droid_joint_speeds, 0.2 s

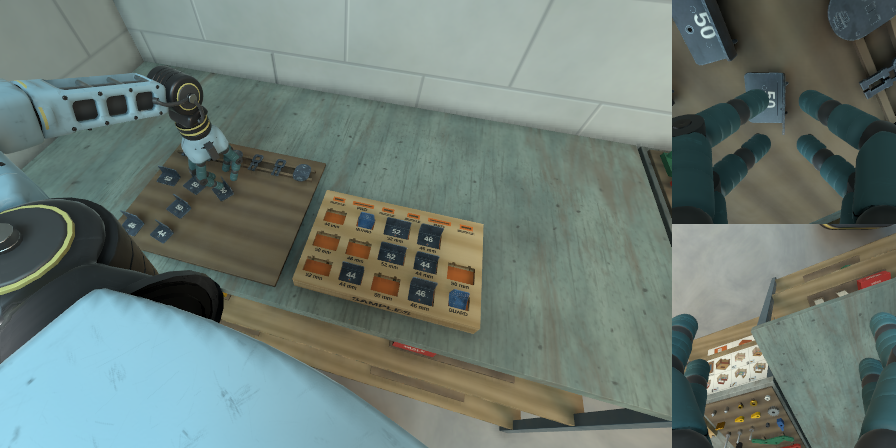R joints 104 90 -75 123 106 -114 -54, 332 -370 323, 0 0 -100, 0 100 0, 112, tips 19 -66 131, 19 66 131, -19 66 131, -19 -66 131. L joints 85 97 -107 94 -90 64 -18, 360 547 58, 7 -2 -100, 97 -25 7, 19, tips 18 17 131, 19 -18 131, -19 -18 131, -19 18 131. Torso joints 713. Base. Head 36 56. Camera 109 42 601, 45 33 -83, 59 -81 0

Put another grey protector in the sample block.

[0.00, 0.00, 0.00, 0.00, 0.00, 0.00, 0.00, 0.00, 0.000, 0.000, 0.000, 0.000, 0.000, 0.000, 0.000, 0.000, 0.000, 0.000, 0.000, 0.000, -0.11, -0.09, -0.09, -0.08, 0.04, -0.23, -0.01, 0.89, 0.000, -0.008, 0.000, 0.000, 0.012, 0.000, 0.000, 0.009, 0.000, 0.000, -0.007, 0.000, 0.000, 0.000, 0.000, 0.00, 0.00, 0.00]
